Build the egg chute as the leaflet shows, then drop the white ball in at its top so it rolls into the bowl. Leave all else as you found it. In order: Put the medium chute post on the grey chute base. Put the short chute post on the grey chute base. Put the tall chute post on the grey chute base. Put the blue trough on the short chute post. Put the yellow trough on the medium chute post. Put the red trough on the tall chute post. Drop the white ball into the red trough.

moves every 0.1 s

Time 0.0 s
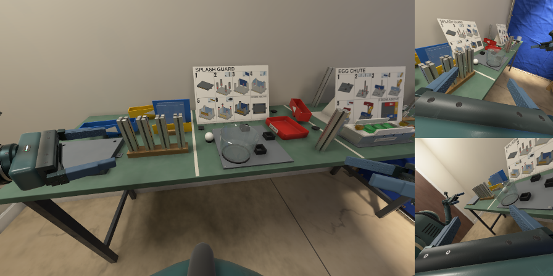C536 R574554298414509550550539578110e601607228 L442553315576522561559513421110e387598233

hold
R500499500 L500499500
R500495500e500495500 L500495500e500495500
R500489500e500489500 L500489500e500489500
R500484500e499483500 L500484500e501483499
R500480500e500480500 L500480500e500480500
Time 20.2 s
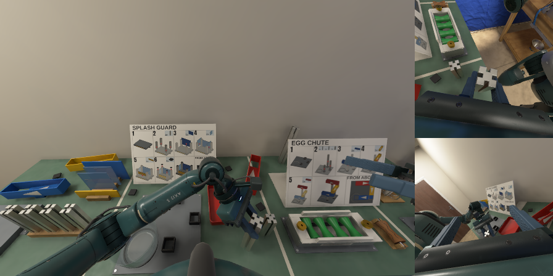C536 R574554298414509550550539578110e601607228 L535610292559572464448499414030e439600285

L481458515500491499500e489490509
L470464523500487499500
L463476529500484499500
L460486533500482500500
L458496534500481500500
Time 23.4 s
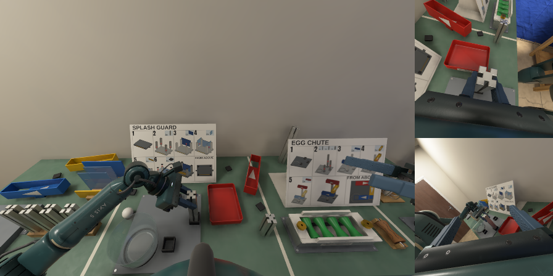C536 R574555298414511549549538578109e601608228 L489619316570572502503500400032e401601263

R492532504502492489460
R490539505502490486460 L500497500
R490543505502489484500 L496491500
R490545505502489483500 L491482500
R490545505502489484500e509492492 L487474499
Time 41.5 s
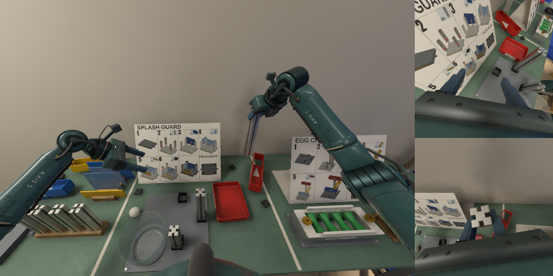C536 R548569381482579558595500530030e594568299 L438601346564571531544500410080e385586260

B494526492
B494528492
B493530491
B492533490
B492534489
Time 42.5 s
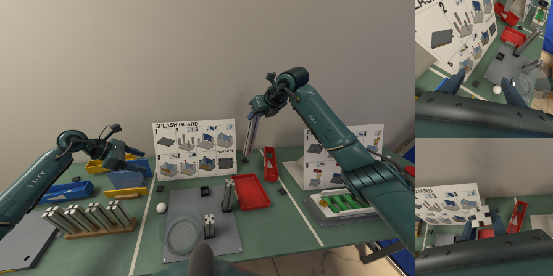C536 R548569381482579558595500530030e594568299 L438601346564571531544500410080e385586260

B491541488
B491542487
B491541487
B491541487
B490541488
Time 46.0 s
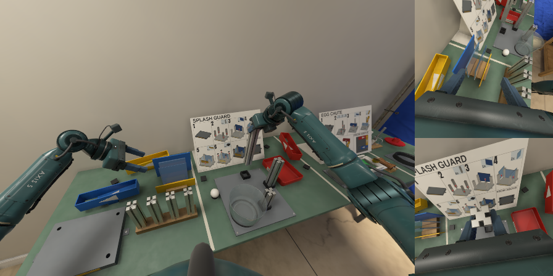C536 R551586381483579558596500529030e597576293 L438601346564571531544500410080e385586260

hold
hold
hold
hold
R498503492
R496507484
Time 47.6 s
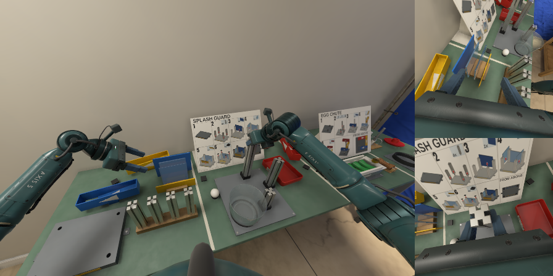C536 R549597373482578560596500529030e602583286 L438601346564570531544501410080e385586261

R501523499
hold
hold
hold
R501506501
R502497504
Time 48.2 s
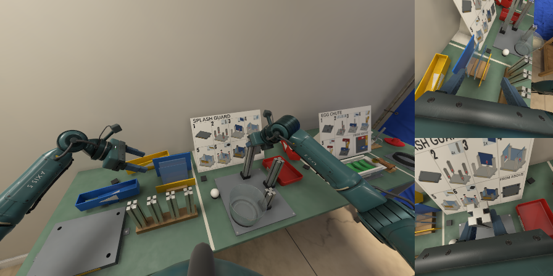C536 R549599373482578560596500529030e602584285 L438601346564570531544500410080e385586261

R504490512499501499500
R506484520
R506486520
R505489517501500500500
R503494510
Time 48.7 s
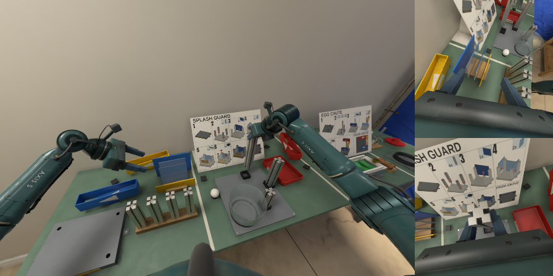C536 R551594381483578560596499528030e599579290 L438601346564571531544500410080e385586260

hold
hold
hold
hold
R497499491501500501500
R495499482502500501500
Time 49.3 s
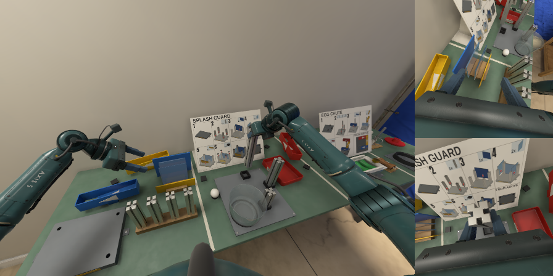C536 R551593381483578560596500528030e599580290 L438601346564571531544500410080e385586260

R494501478502500501500e508511486
R495504480502500501500
R496509487
R498513494
R500515498
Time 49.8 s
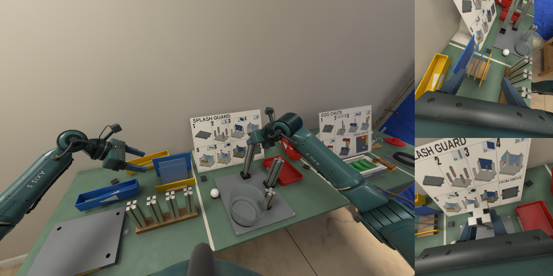C536 R549596373481576562596500528030e602584284 L438601346564571531544500410080e385586260

R500514499
R500513500
R500514500
R500513500
R500510500501500500500
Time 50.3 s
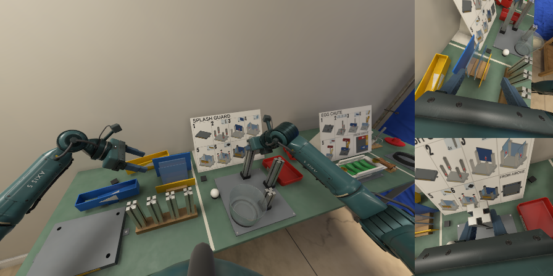C536 R549604373481576562596500528030e602587282 L438601346564571531544500410080e385586260

R500506500
hold
hold
R501506502499500500518 L491505499
R501507502498499499500 L480509497500501500500
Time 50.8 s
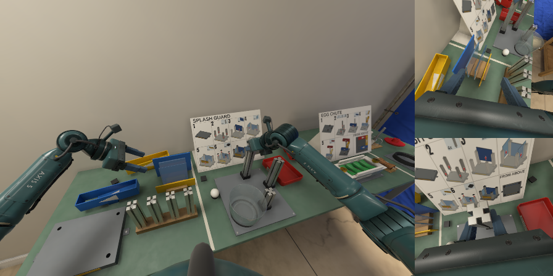C536 R549604373481575563596500528031e602587282 L437602346564571531544501410080e384586260

L467514496
R500499500500500500500 L459517494500502500500
R501491496 L455520492
R503482492 L453520493499502501500
R504472489 L453520493
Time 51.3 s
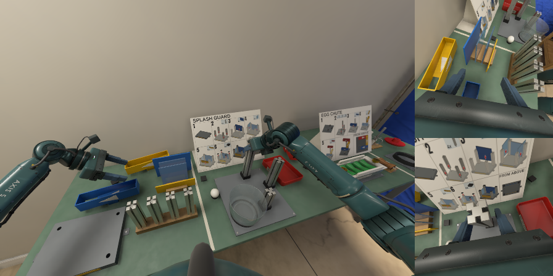C536 R550602372481576562596500529048e603586282 L416611342564571529541500409080e380584252

R503466488 L454521493500502501500
R502463492 L453521492
R501464496 L453521493500502500500
R500470499 L455520493
R500479500 L460518494499502501500
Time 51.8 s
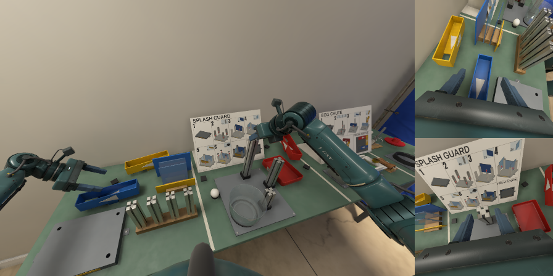C536 R551585368481576562596500529048e605579285 L392621338565571527538500408080e378582251

R500490500 L469514495
L479510497
L490505499
L497502500
hold
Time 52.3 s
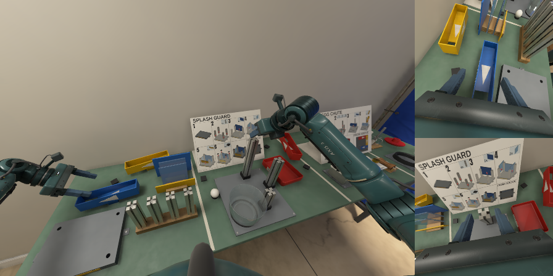C536 R551582368481576562596500529048e605578286 L382625336565572526537500407080e379581254

L500500500
hold
hold
L507509501
L514519501
L520527501
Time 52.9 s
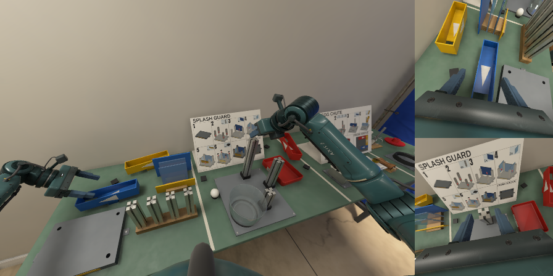C536 R551582368481576562596500529048e605578286 L385629336565572525537500407080e379582254

L520527502e510517499
L519526503e511516501
L515523504
L510519503
L508515503
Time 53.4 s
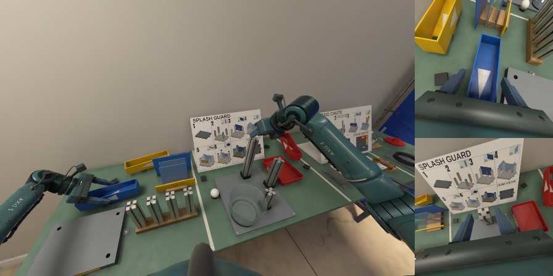C536 R551582368481576562596500529048e605578286 L393642338565572525537500407080e384589255

L504508502
hold
hold
L500500500500500500460
L500500500500500500460
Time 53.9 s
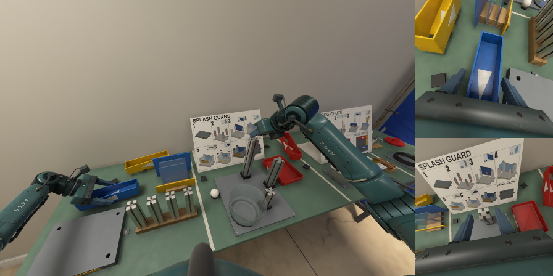C536 R551582368481576562596500529048e605578286 L394644338565572525537500407077e385590255

L500500500500500500460
L500500500500500500460
L500500500500500500460
L500500500500500500490
L500500500500500500490
L500500500500500500490
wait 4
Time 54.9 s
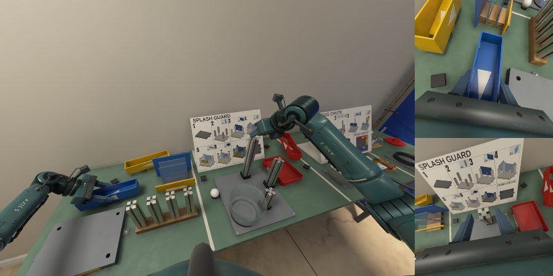C536 R551582368481576562596500529048e605578286 L394644338565572525537500407054e385590255

R500492500 L500488499
R500484500 L500476499
R500477500 L504463499
R500476499 L510458497
R500478500 L523459494
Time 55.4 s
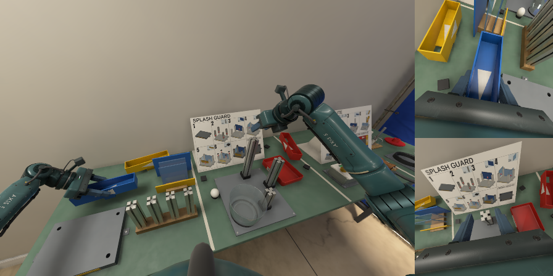C536 R551574368481576562596500529048e604574289 L396630338564572526537500407054e381586251

R500484500 L536465491
R500492500 L544468491500501499500e496498487
L546469491
R500500500 L547471491
R500500500 L547472492
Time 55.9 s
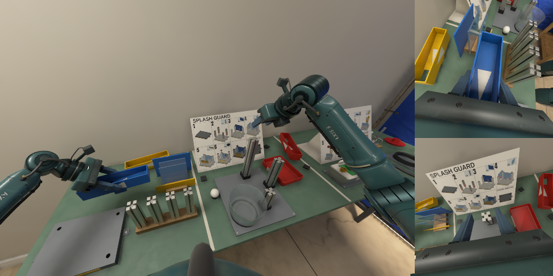C536 R551570368481576562596500529048e603572291 L418614334565572525537500407054e378584245

L548474492500501500500
L550474493
L550476494500501499500
L549477495e511509519
L551479495
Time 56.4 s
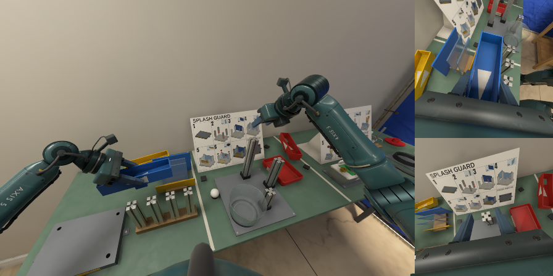C536 R551570368482576562596500529048e603572291 L444601331565572525536500407054e380585251

L552480495500501500500
L552482495
L553483494
L553486495500501499500
L553487495e532510532
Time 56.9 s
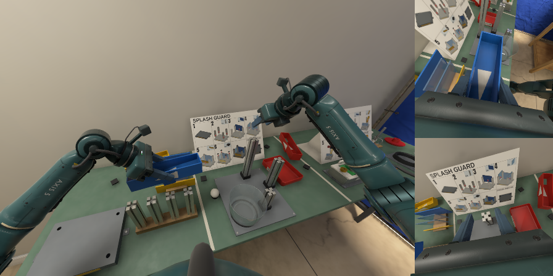C536 R551569368482576562596500529048e603572291 L472592328565572524535500406054e391589268

L554489494e536509532
L554491494500501500500e538506531
L554493494
L554495494
L555498492500501499500
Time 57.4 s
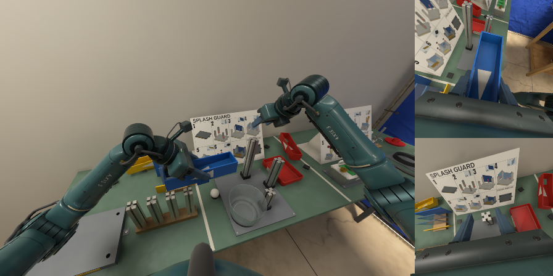C536 R551570368482576562596500529048e603572291 L501588325565572523533500406054e411592283

L555500491
L554503490
L554505489500501499500e544504510
L553508488e544505505
L552511487500501500500e542504503
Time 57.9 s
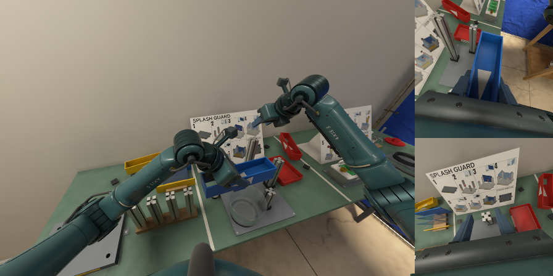C536 R551570368482576562596500529048e603572291 L529590320566572522532499405054e434593291

L551514486500501500500e540503500
L550515486e538503497
L550517486500501499500e538503494
L549519486
L547521487
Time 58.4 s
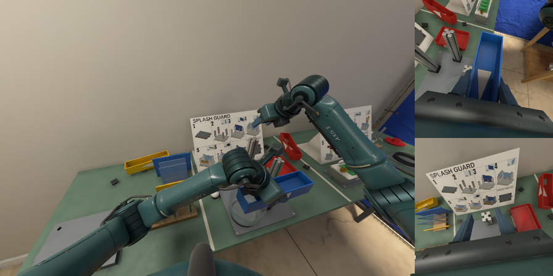C536 R551570368482576562596500529048e603572291 L556599313566572521530500405054e455594289

L544520489500501500500e528491501
L535516492e519485508
L523511496e511485509
L511506498e505492504
hold
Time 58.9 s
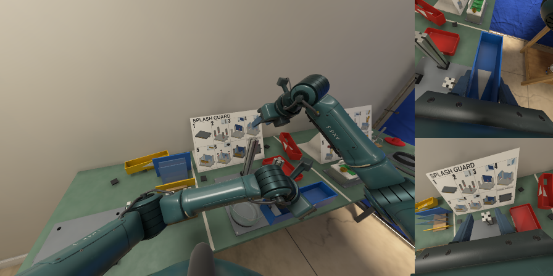C536 R551569368481576562596500529048e603572291 L572606309566572521529501404054e464589291

L500500500
hold
hold
L497501509
L493501519
L489502530500501499500
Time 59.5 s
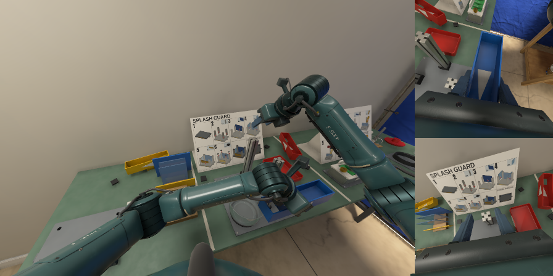C536 R551570368481576562596500529048e603572291 L571606313567572521529500404054e463588292

L487503536
L487504538
L487504536
L492509524
L495514513
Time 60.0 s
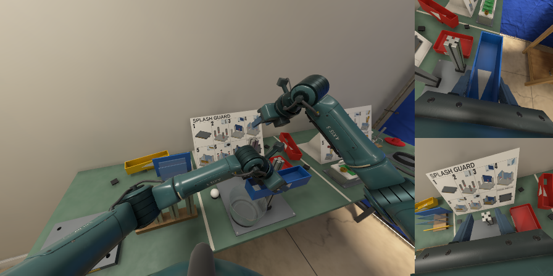C536 R551570368481576562596500529048e603572291 L565610330567571520528500404054e458586295

L499516504
L499515501
L500515500
L500515500
L500514500
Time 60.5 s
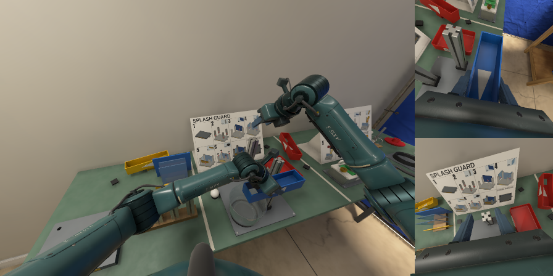C536 R551570368481576562596500529048e603572291 L564618331567571520528500404054e458588293

L500512500
L500507500
hold
hold
L501502500500500500516
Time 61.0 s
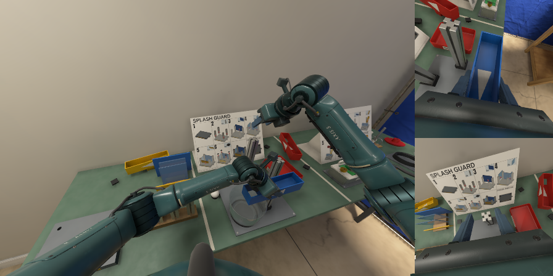C536 R551570368481576562596500529048e603572291 L564620331567571520528500404054e458589293

L501501500
hold
L499497500
L494489498
L489479497500500500510
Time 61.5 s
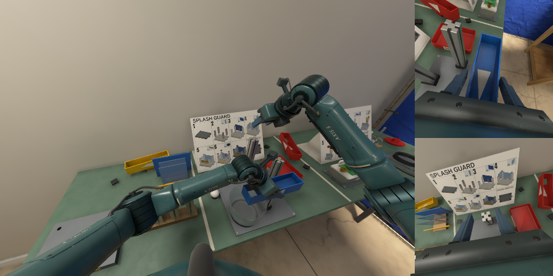C536 R551570368481576562596500529048e603572291 L563617331567571520528500404074e457589293

L483469495
L476463493
L470460491
L465461490
L462462490
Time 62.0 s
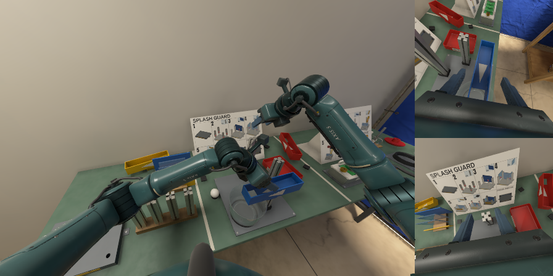C536 R551570368481576562596500529048e603572291 L548598327567571521529500404080e445585297

L460463490e470492504
L459464491e471492503
L457466493
L455469496500499501500
L454471498500498501500
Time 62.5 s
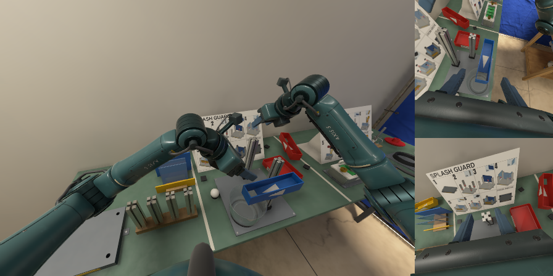C536 R551569368481576562596500529048e603572291 L526580323567571521530501405080e429580298

L452472500500498500500
L451474501500498500500
L451475502500497500500
L451475502500497501500
L450475502499497501500
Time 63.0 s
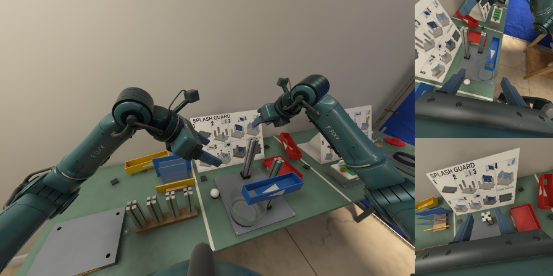C536 R551569368481576562596500529048e603572291 L501566324566571525535501406080e410574295

L450474502499498500500
L451475502500498500500
L451475502500498500500
L451475501500497500500e474489483
L451474502500497501500
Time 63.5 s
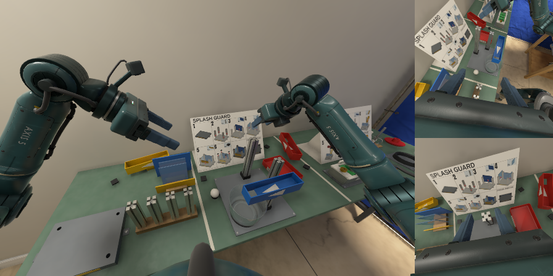C536 R551569368481576562596500529048e603572291 L475552324565570528539500408080e394568287

L451475502500497501500
L451474502
L453476502499498500500
L458478502500497500500
L467482502
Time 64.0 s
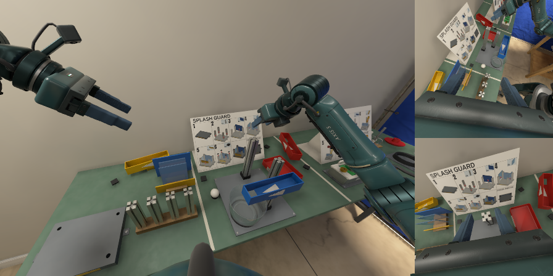C536 R551570368481576562596500529048e603572291 L451539325564571531543500410080e383561278

L477488501500499500500
L488494501
hold
L500500500
hold
B500500499
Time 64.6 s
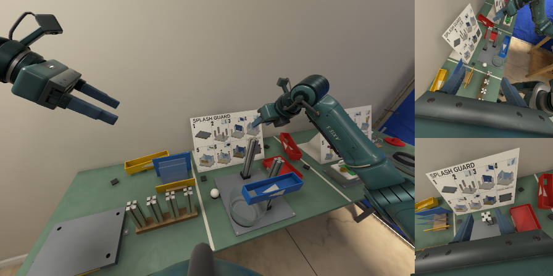C536 R551570368481576562596500529048e603572291 L447537325564571531544500410080e381559276

B499501493
B498503480
B497506465
B497508451
B496510440
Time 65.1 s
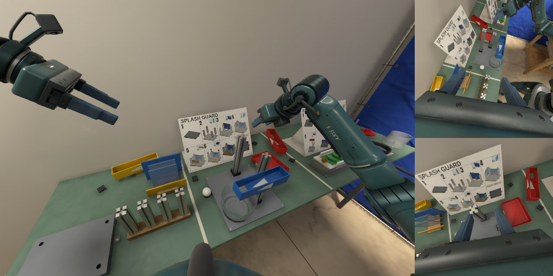C536 R551569368482576562596500529048e602572294 L447537325564571531544500410080e381559274

B495512432
B494513427
B494513424
B495513425
B495513428
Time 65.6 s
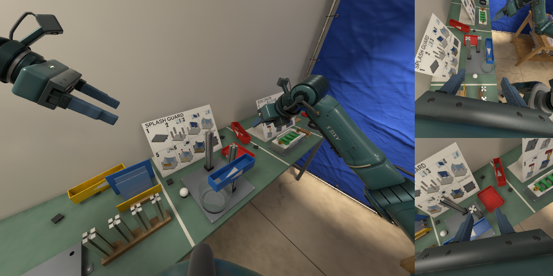C536 R551570368481576562596500529048e602572294 L447537325564571531544500410080e380559273

B496511436
B496509446
B497507458
B498505472
B499502486
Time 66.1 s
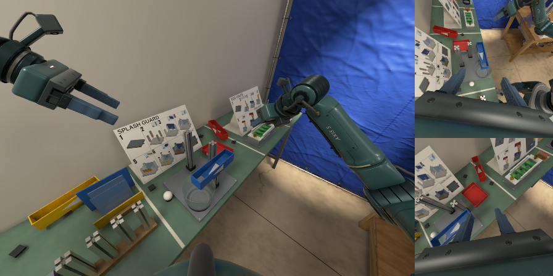C536 R551569368481576562596500529048e603572292 L447537325564571531544500410080e381559276

hold
hold
hold
hold
L491508500500499500500
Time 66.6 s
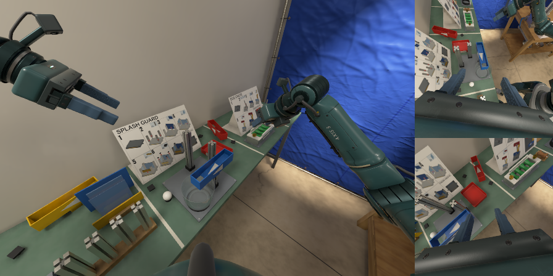C536 R551570368481576562596500529048e603572291 L447537325564571531544500410080e381559276

L481518500500497500500
L470528499500495500500
L463534499500494500500
L460537499500493500500
L461537500500493500500e486510451
